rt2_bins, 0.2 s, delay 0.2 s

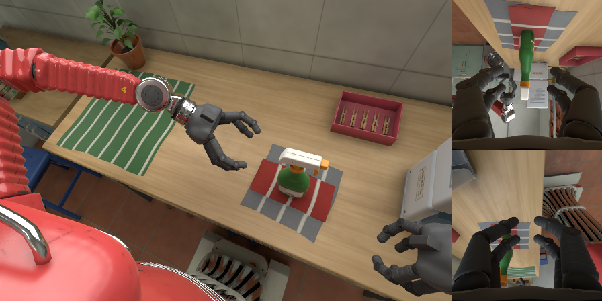R 325 -349 151, 0 30 -95, -100 7 2, 25, tips 18 -21 146, 18 20 146, -18 20 147, -18 -20 147. L 435 -15 174, 1 -82 -57, 100 1 0, 77, tips 19 46 146, 18 -47 146, -18 -46 147, -18 46 146. Camera 201 -158 687, 36 32 -88, 40 -90 -16

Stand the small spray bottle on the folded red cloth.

0 128 128 128 128 128 128 204 128 128 128 128 128 128 128 128 128 128 128 128 128 128 128 128 128 128 99 128 128 128 128 128 128 128 128 128 128 128 128
